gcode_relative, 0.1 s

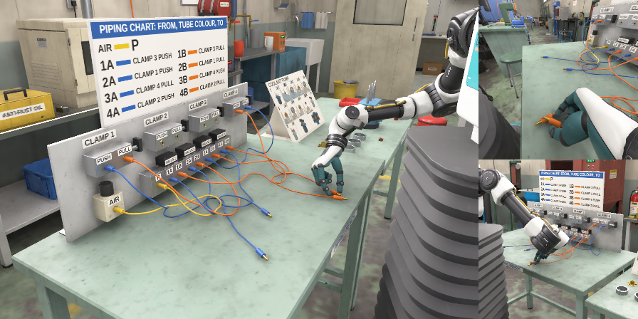R 284 -246 20, -29 49 -82, 86 50 0, 12, tips 15 28 125, 15 66 126, 7 43 74, -10 41 66, -21 39 59. Base. Camera 439 776 528, 12 -92 -38, -99 -13 1

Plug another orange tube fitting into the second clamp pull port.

G91 G1 X0.2 Y-0.5 Z-0.5 A0.4 B-0.1 C0.1 S11.5
